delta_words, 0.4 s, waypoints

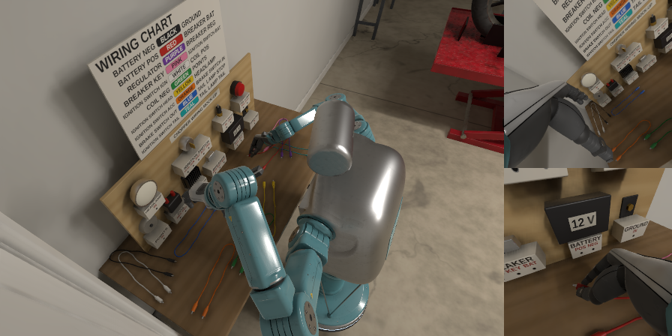R -70 1060 939, -56 73 -39, -35 23 91, 1, tips 17 34 125, 16 56 126, 7 45 63. L -146 644 381, 0 100 0, 87 0 -49, 96, tips 15 12 123, 21 -106 124, 4 -106 125. Base. Camera 1927, -5 78 62, 100 6 0

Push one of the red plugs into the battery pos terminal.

R left 10 up 4 away 8 tipnear 6 cw 13 tipright 1 close 1t501512496i502487495m500500500 L right 0 B500500500
